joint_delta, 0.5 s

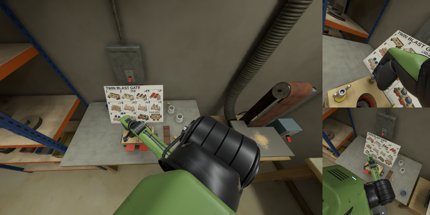R joints -2 3 101 -43 10, 535 -169 101, 34 6 -94, 94 -12 33, 0, tips 21 44 80, 17 48 124, 6 43 75, -10 40 66. Torso joints 890. Base. Head -49 52. Camera 100 -57 779, 41 -47 -78, -75 -66 0

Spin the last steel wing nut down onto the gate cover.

R469478584448473500t501501501i500501500m500500500r500500500 B500500500
